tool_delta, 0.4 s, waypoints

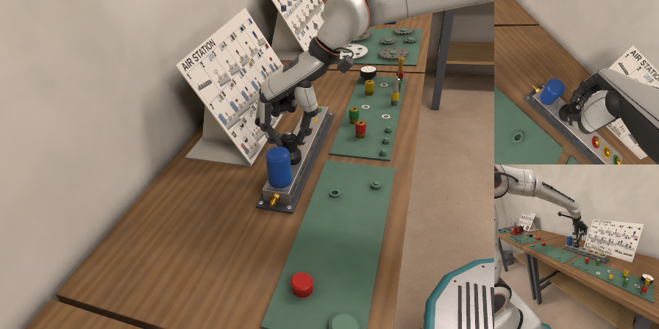R 30 499 779, 0 100 -1, -99 1 15, 26, tips 21 43 176, 34 91 178, 8 91 177, -14 58 86, -30 58 78. Base. Camera 598, -8 58 81, 99 13 0

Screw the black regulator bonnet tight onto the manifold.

R501500500500500549486t504521494i498488497m500490496r500501495l499502495 B500500500
